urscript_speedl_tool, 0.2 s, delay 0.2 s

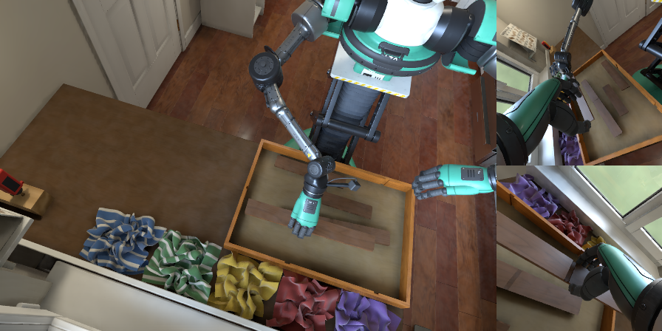R 244 906 289, 3 100 6, -24 7 -97, 44, tips 15 18 124, 21 76 126, 4 77 125, -13 77 122, -28 72 109. L 523 675 313, 0 100 0, 95 0 -30, 55, tips 15 -13 124, 21 -83 125, 4 -83 125, -12 -83 121, -27 -85 110. Base. Camera 1764, 6 88 47, 100 -7 0

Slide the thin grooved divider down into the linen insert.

speedl(in_tool([0.027, -0.034, -0.020, 0.22, 0.07, 0.47]), a=5) # right
rq_move(177) # right
set_thumb([0.000, 0.000, 0.000]) # right
set_index([0.000, 0.000, 0.000]) # right
set_middle([0.000, 0.000, 0.000]) # right
set_ring([0.000, 0.000, 0.000]) # right
set_little([0.000, 0.000, 0.000]) # right
speedl(in_tool([-0.009, -0.011, 0.004, 0.00, 0.00, 0.00]), a=5) # left
rq_move(106) # left
set_thumb([0.000, 0.000, 0.000]) # left
set_index([0.000, 0.000, 0.000]) # left
set_middle([0.000, 0.000, 0.000]) # left
set_ring([0.000, 0.000, 0.000]) # left
set_little([0.000, 0.000, 0.000]) # left
set_base([0.000, 0.000, 0.00])
